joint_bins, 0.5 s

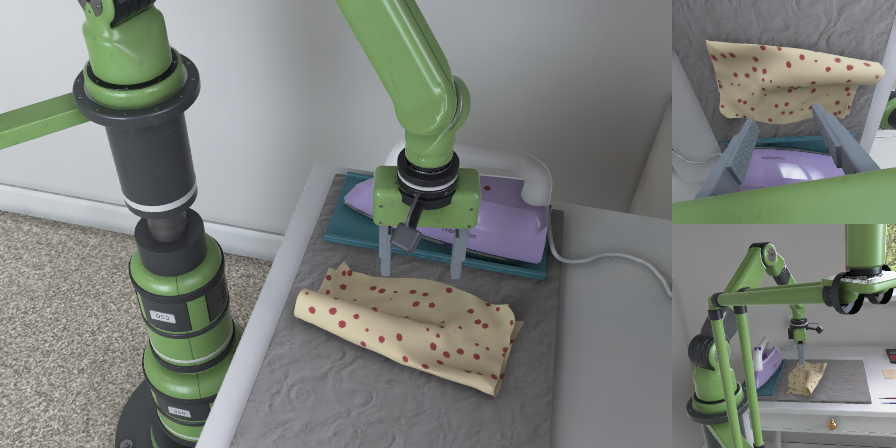R joints -23 47 93 -10 45 45, 421 181 100, 1 3 -100, -58 -81 -3, 70. Camera 890 -212 769, -61 36 -70, 51 86 0

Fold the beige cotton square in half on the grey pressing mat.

129 134 167 137 77 191 173
